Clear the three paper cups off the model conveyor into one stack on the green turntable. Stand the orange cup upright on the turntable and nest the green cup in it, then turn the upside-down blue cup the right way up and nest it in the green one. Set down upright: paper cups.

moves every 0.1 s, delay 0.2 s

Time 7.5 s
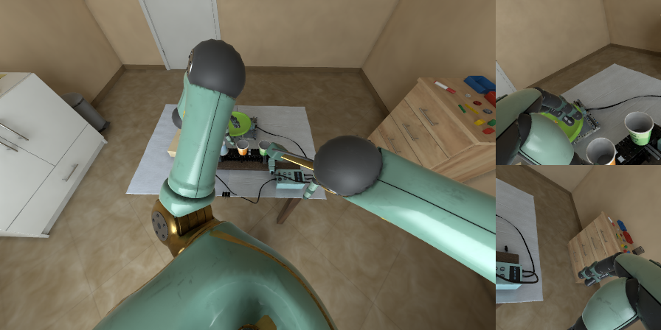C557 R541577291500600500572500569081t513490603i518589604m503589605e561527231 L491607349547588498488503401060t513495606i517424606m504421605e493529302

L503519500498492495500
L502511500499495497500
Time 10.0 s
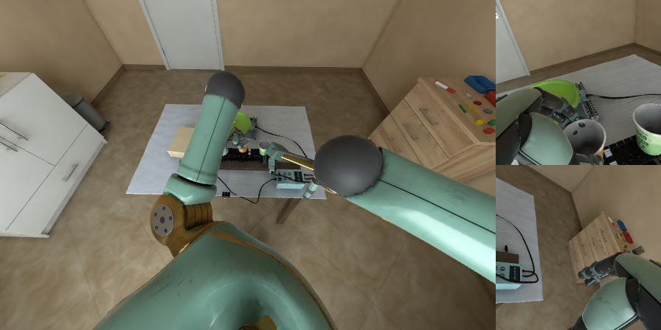C557 R541577291500600500572500569081t513490603i518589604m503589605e561527231 L496627358556583503506500400035t513483604i518437605m504435605e492546317

L483491531500488502500t500499500i500502500
L483497531500487502500t500499500m500499500
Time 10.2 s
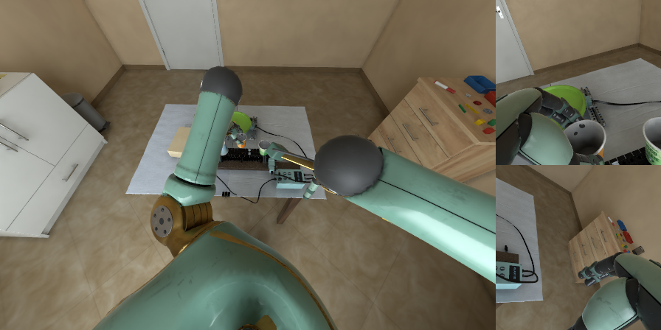C557 R541577291500600500572500569081t513490603i518589604m503589605e561527231 L494623363555583505510500400035t513484604i518437605m503436605e491543316

L485499527500487502500t500499500i500501500e499509506
L487499521500489501500t500501500e501509505
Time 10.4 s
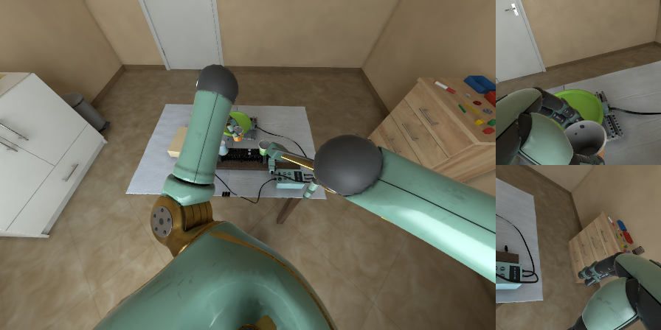C557 R541577291500600500572500569081t513490603i518589604m503589605e561527231 L490622370553584510519499402036t513485604i518437605m503436605e489543317

L491499514501492501500i500501500e499507504
L493499509501494501500i500501500e498505504
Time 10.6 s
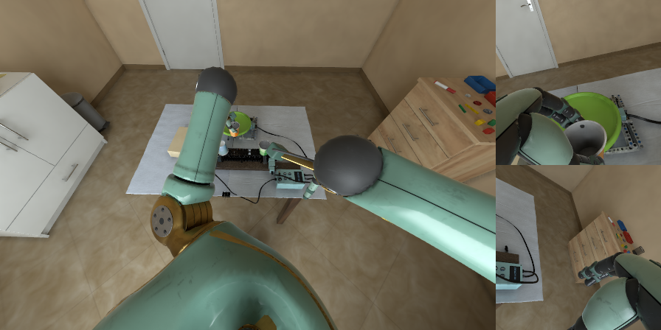C557 R541577291500600500572500569081t513490603i518589604m503589605e561527231 L487622376551585514528499404037t513485604i518436605m503435605e488544317

L496499504i500500499e499504503
hold
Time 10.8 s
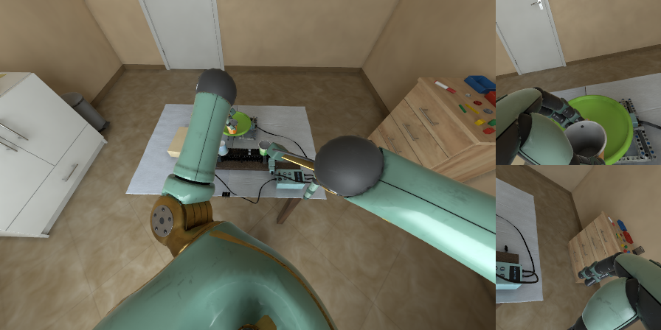C557 R541577291500600500572500569081t513490603i518589604m503589605e561527231 L485622379550585517533499406038t513486604i518436605m503435605e488545318

hold
Li500500501
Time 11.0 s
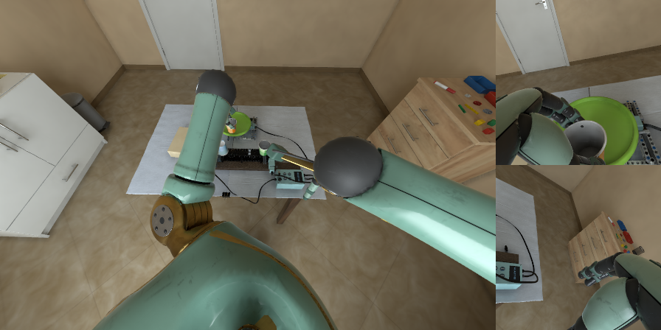C557 R541577291500600500572500569081t513490603i518589604m503589605e561527231 L484622380550585518535500406039t513487604i518436605m503435605e488546318

hold
hold
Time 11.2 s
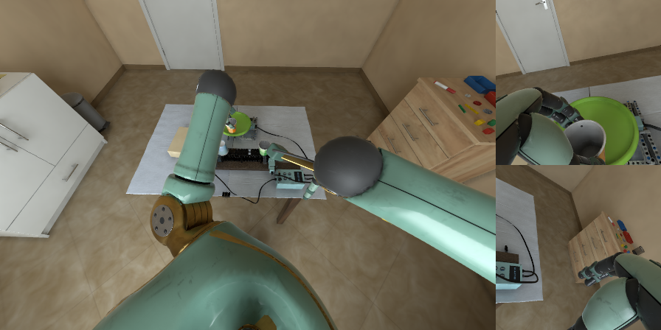C557 R541577291500600500572500569081t513490603i518589604m503589605e561527231 L484622380550585518535500406039t513487604i518436605m503435605e488546318

L500499497
hold
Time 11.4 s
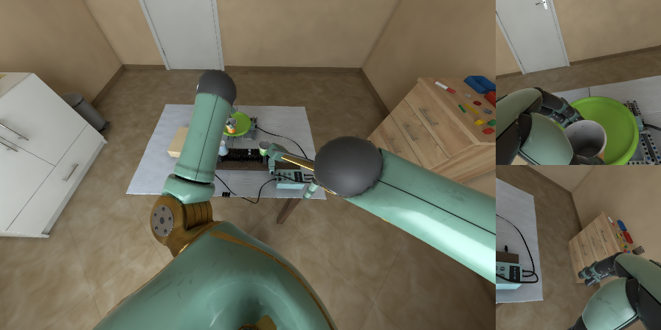C557 R541577291500600500572500569081t513490603i518589604m503589605e561527231 L484622380550585518535500406039t513487604i518435606m503435605e488546318

L500499497
hold
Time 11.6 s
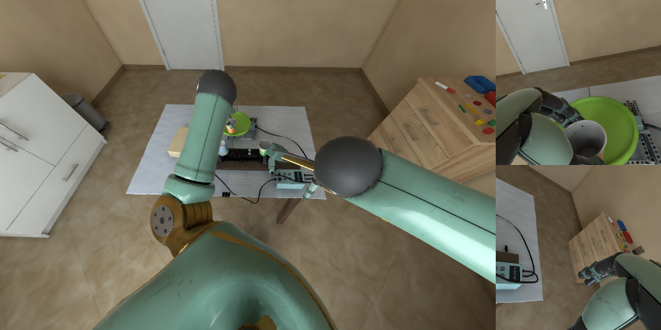C557 R541577291500600500572500569081t513490603i518589604m503589605e561527231 L484622380550585518535500406040t513487604i518435606m503435605e488546318

hold
L500500500500499500500
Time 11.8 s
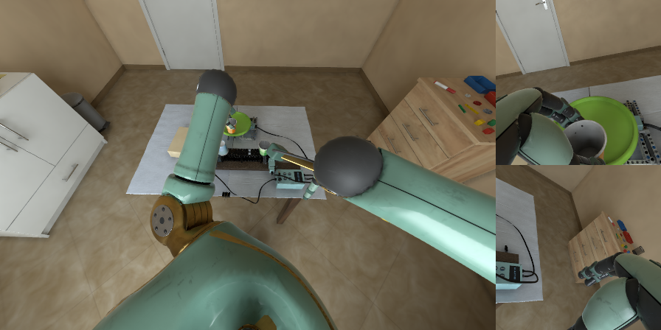C557 R541577291500600500572500569081t513490603i518589604m503589605e561527231 L484622380550585518535500406040t513487604i518435606m503435605e488546318

L498501509499496500500
L495503518499492500500
L493505524499490500500
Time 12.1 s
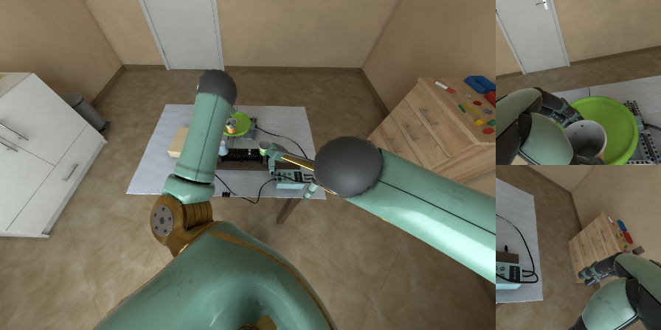C557 R541577291500600500572500569081t513490603i518589604m503589605e561527231 L484622380549585518535500406040t513487604i518435606m503435605e488546318

L492507526499489500500
L494511518500492500500
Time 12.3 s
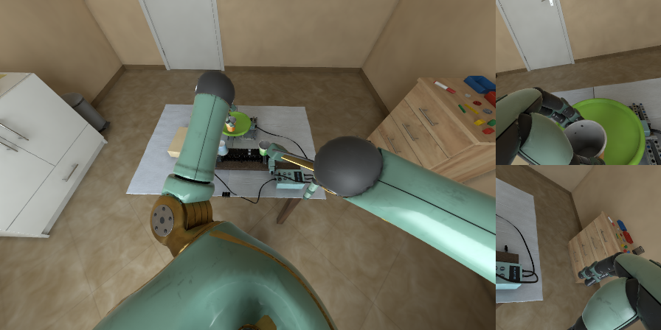C557 R541577291500600500572500569081t513490603i518589604m503589605e561527231 L483623384548585520540499408040t513487604i518435606m503435605e487547320

L497514507500496500500
L499513500
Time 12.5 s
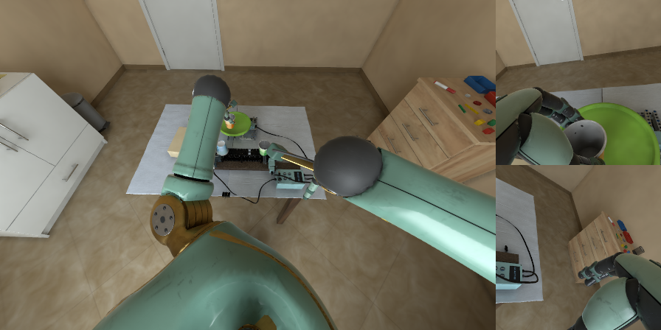C557 R541577291500600500572500569081t513490603i518589604m503589605e561527231 L481624391547585523548497412040t513487604i518435606m503435605e484550321

L500508498t501500500
L500504497t500499500
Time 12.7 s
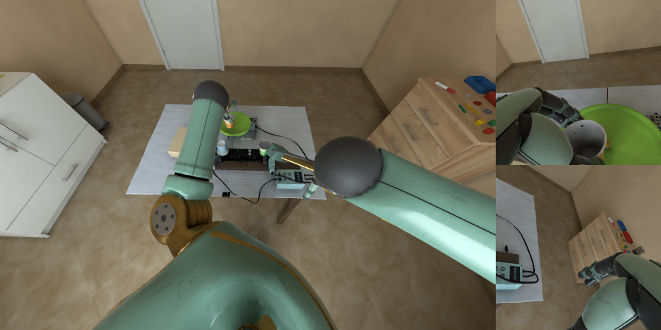C557 R541577291500600500572500569081t513490603i518589604m503589605e561527231 L481628393546585524550497414040t513487604i518435606m503435605e484554323

Lt500501500i500499500m500499500
Lt500502500i500497500m500497500
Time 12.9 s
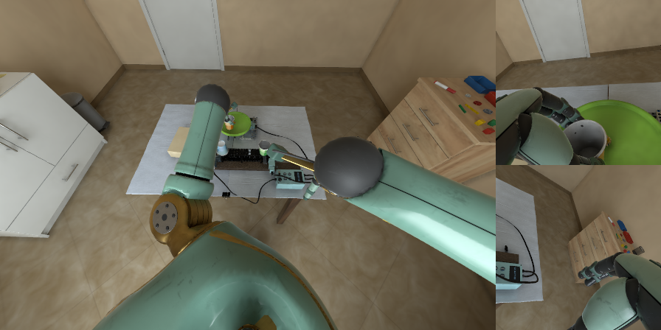C557 R541577291500600500572500569081t513490603i518589604m503589605e561527231 L481630393546585524551497414040t513487604i518435606m503435605e484556323

Lt500504500i500496500m500496500
Lt500505500i500494500m500495500
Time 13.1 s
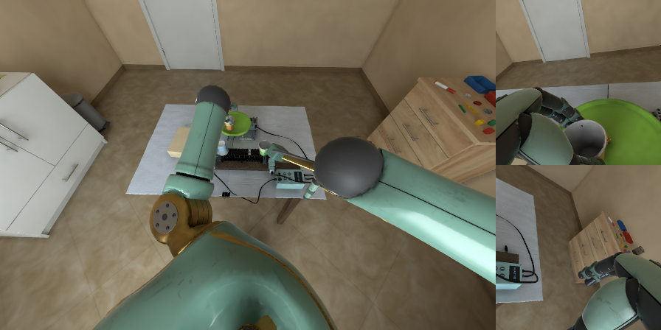C557 R541577291500600500572500569081t513490603i518589604m503589605e561527231 L480630393546585524551497414041t513487605i518435606m503434605e484556323

Lt500512500i500488500m500488500
Lm500490500
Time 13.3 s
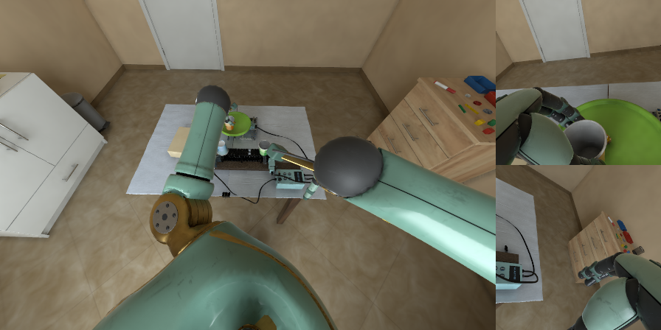C557 R541577291500600500572500569081t513490603i518589604m503589605e561527231 L480630393546585524551497414045t513489605i518433606m503432605e484556323

hold
hold
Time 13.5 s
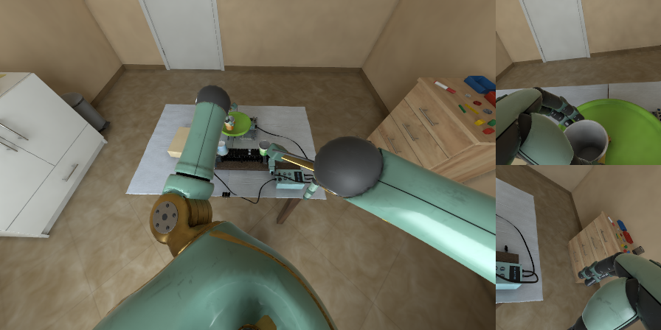C557 R541577291500600500572500569081t513490603i518589604m503589605e561527231 L480630393546585524551497414055t513494605i518427606m503427605e484556323

hold
hold
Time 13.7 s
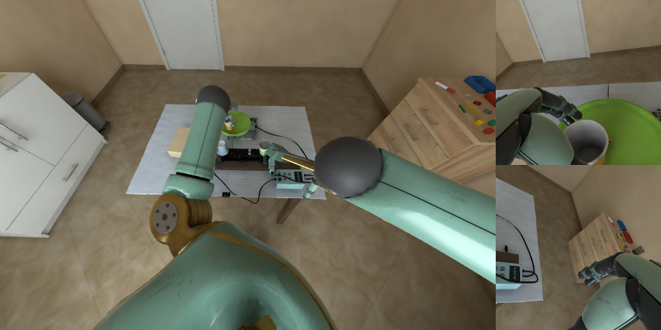C557 R541577291500600500572500569081t513490603i518589604m503589605e561527231 L480630393546585524551497414068t513501605i518421606m503421605e484556323

L500485497
L503472494501502500500e495480494
L514477480501513499500e500480492
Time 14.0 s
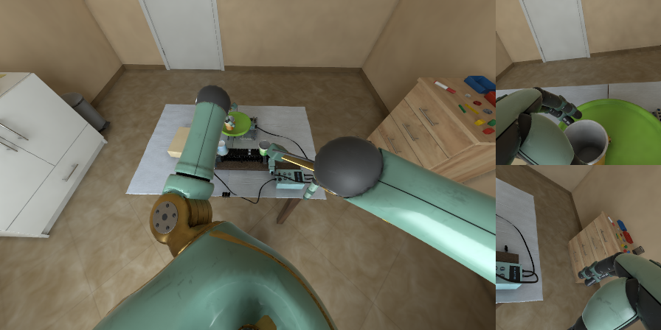C557 R541577291500600500572500569081t513490603i518589604m503589605e561527231 L480630393546585524551497414068t513501605i518421606m503421605e484556323

L525487466500524498500e501483492
L530493460500529498500e500488494
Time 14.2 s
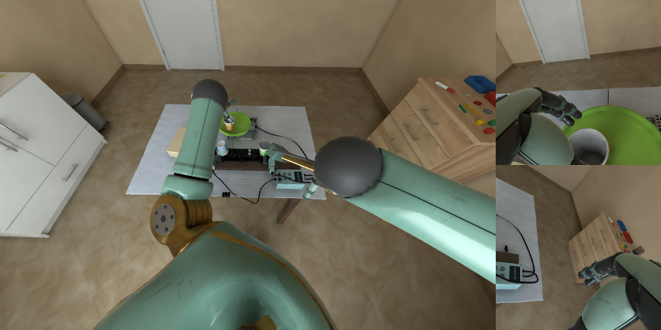C557 R541577291500600500572500569081t513490603i518589604m503589605e561527231 L481624392546585524550498413068t513501605i518421606m503421605e483551321

L532497458501531498500
L533498458500532497500
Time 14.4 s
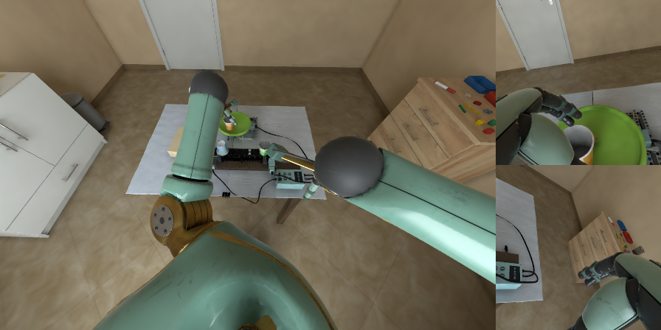C557 R541577291500600500572500569081t513490603i518589604m503589605e561527231 L486621386551585516534498406068t513501605i518421606m503421605e484546319

L533497460500531497500
L529498463500528498500
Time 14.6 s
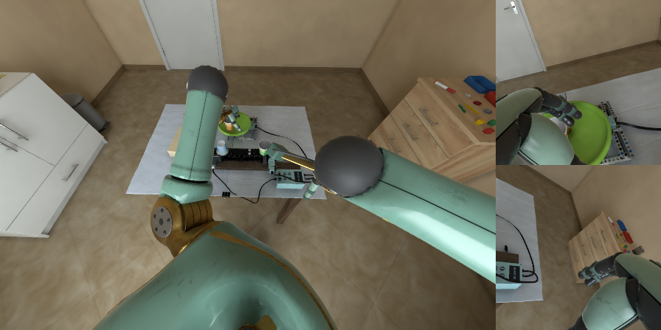C557 R541577291500600500572500569081t513490603i518589604m503589605e561527231 L493620377554584505511498401068t513501605i518421606m503421605e484543318

L526499467500525498500
L522499472500521498500
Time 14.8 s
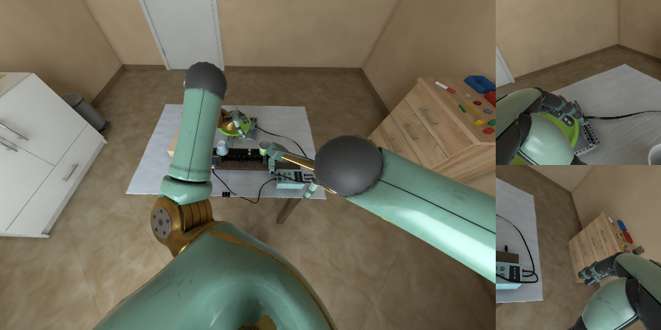C557 R541577291500600500572500569081t513490603i518589604m503589605e561527231 L501619368555583492488499401068t513501605i518421606m503421605e484542317

L518499477500517498500
L513499482500512499500
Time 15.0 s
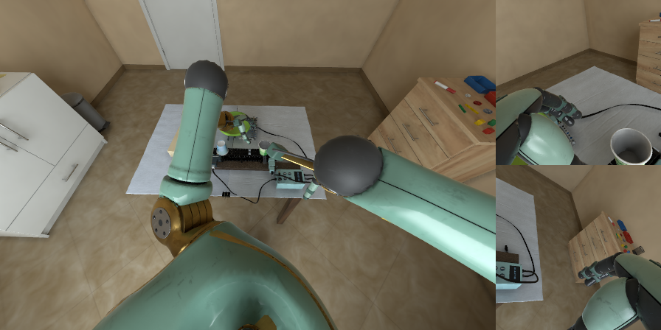C557 R541577291500600500572500569081t513490603i518589604m503589605e561527231 L507619361554582482470499405068t513501605i518421606m503421605e485541316

L509499487500509499500
L505499493
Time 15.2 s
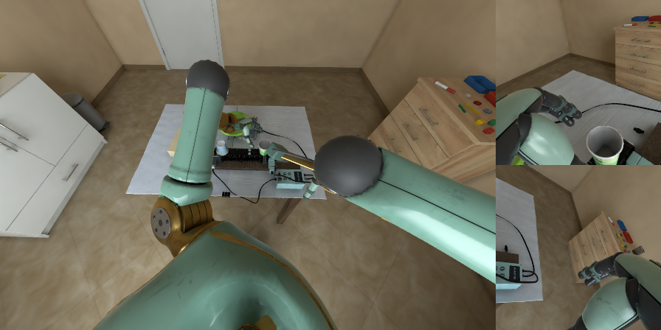C557 R541577291500600500572500569081t513490603i518589604m503589605e561527231 L511619356552582476458500409068t513501605i518421606m503421605e486541316

hold
hold
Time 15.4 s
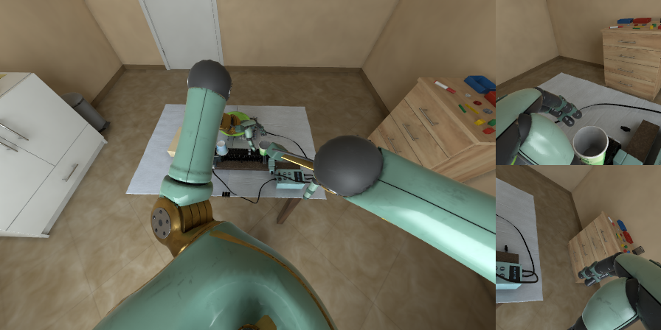C557 R541577291500600500572500569081t513490603i518589604m503589605e561527231 L513619353551582472451500413068t513501605i518421606m503421605e486541316

L509509505
L516518512
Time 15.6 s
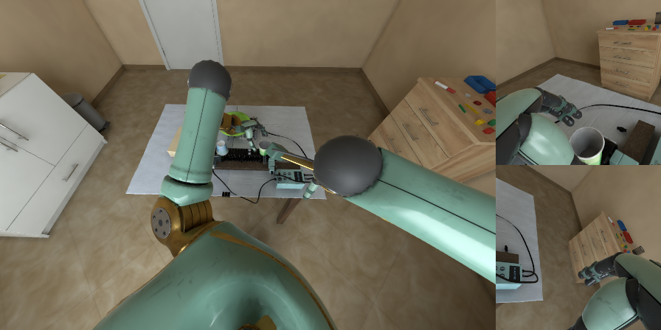C557 R541577291500600500572500569081t513490603i518589604m503589605e561527231 L513619353551581472450500413068t513501605i518421606m503421605e486541316

L513520511
L508519506
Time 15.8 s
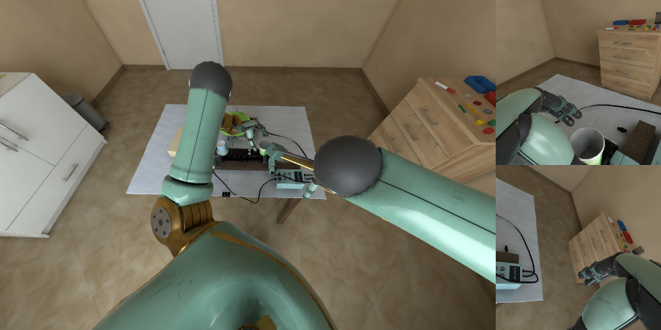C557 R541577291500600500572500569081t513490603i518589604m503589605e561527231 L515620354550581471450500413068t513501605i518421606m503421605e487542317

L503516501
L500511498t500496500i500502500m500504500
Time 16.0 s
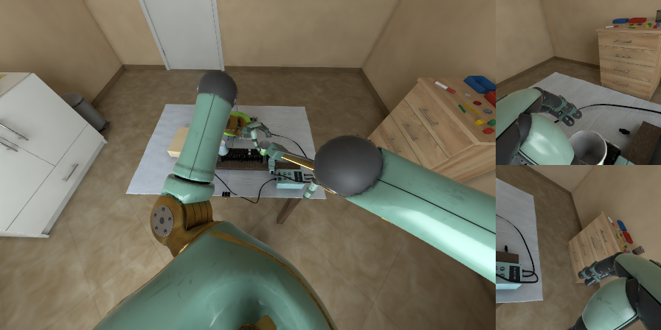C557 R541577291500600500572500569081t513490603i518589604m503589605e561527231 L518625357550581471450500413068t513501605i518421606m503421605e489547319

L500507498t500488500i500510500m500512500
L500504498t500488500m500512500
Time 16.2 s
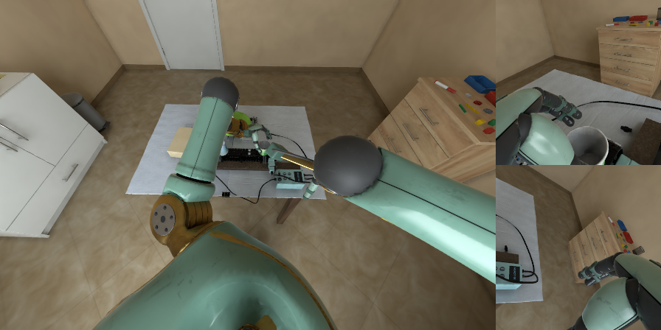C557 R541577291500600500572500569081t513490603i518589604m503589605e560527231 L519629357550581471450500413068t513501605i518421606m503421605e489550320

Lt500495500i500509499m500505500
Lt500497500i500503500m500503500
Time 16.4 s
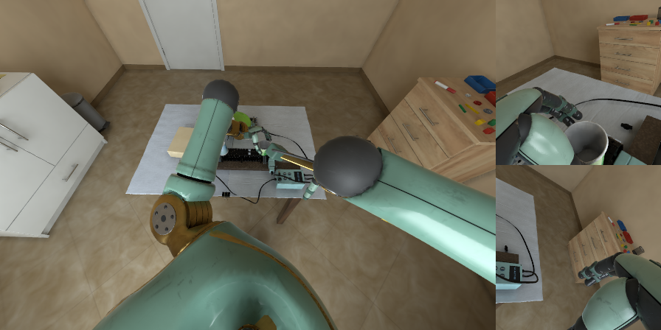C557 R541577291500600500572500569081t513490603i518589604m503589605e561527231 L519631357551581471451500413060t513497605i518424606m503425605e489552321

Lt500498500i500501500
Lt500485498i500508499m500506499
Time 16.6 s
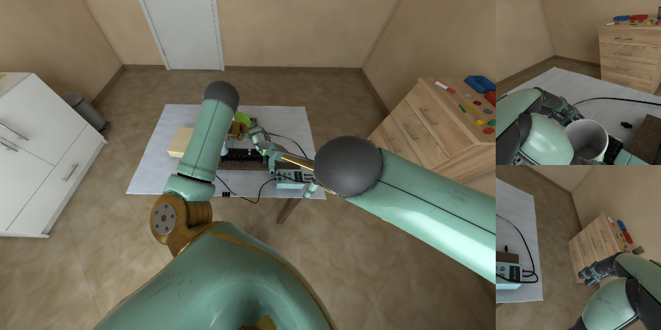C557 R541577291500600500572500569081t513490603i518589604m503589605e561527231 L519631357551581471451500413047t513490605i518431606m503432605e489552321

L500497498t500497500i500503500m500501500
L501493498t501489498i500508499m500505499
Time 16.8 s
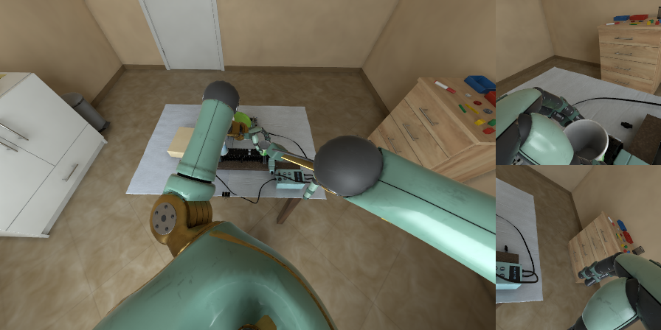C557 R541577291500600500572500569081t513490603i518589604m503589605e561527231 L519631357551581471451500413045t513490605i518432606m503433605e489552321

L500486498t501484497i500511498m500506499
L498479499500499500500t501489498i500508499m500504499
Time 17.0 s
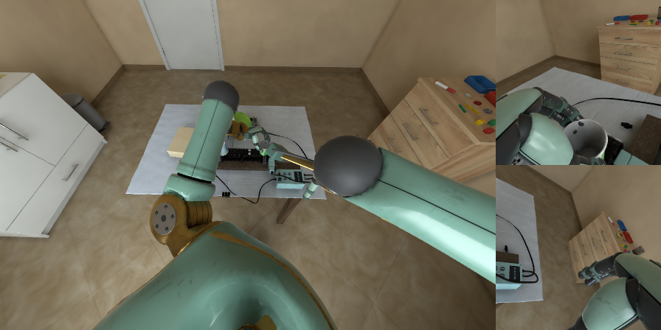C557 R541577291500600500572500569081t513490603i518589604m503589605e561527231 L519631357551581471451500413041t513487604i518434605m503433605e489552321

L487475506500491501500t500492499m500505499
L473475514500482502500t500495500i499505500m500503500
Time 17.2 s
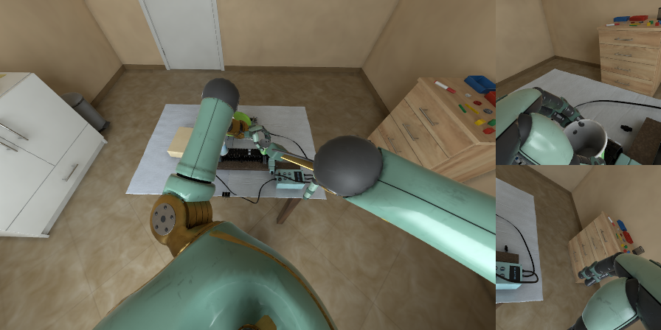C557 R541577291500600500572500569081t513490603i518589604m503589605e561527231 L519628357551581471451500413039t513486604i518435605m503434605e489550320

L461481520500474502500t500497500i499503500
L453488524500468501500t500498500i500501500m500501500
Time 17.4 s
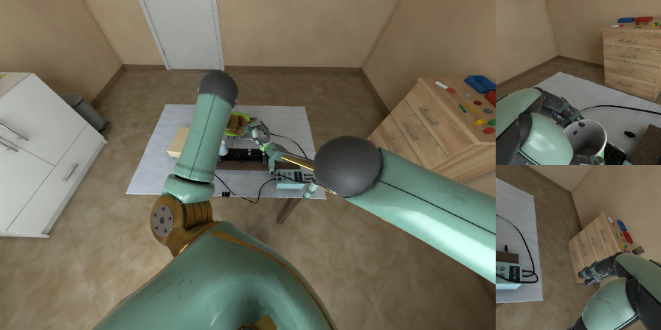C557 R541577291500600500572500569081t513490603i518589604m503589605e560527231 L516623359552582474456500410037t513485604i518436605m503435605e488545318

L449492524500467502500t500498500
L449493522500468503500t500499500
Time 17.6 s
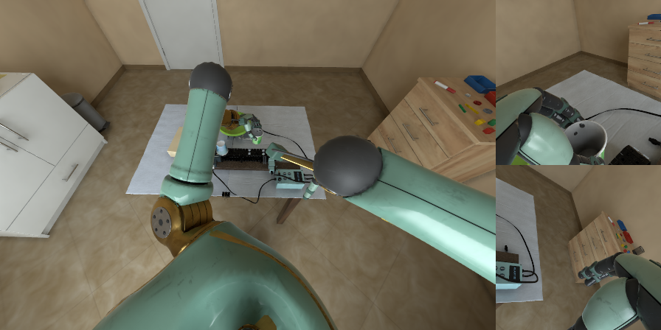C557 R541577291500600500572500569081t513490603i518589604m503589605e560527231 L508618364554582485474499403038t513486604i517436605m503436605e486541316

L452492518500470502500i500501500
L456493514501473502500t500499500i499500500
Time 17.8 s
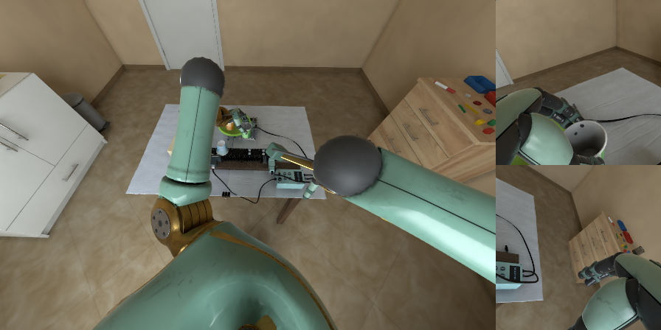C557 R541577291500600500572500569081t513490603i518589604m503589605e561527231 L497616370556583498499499400038t513486604i518436605m503436605e483539316

L463494511501477502500t501500500
L469495508500482502500
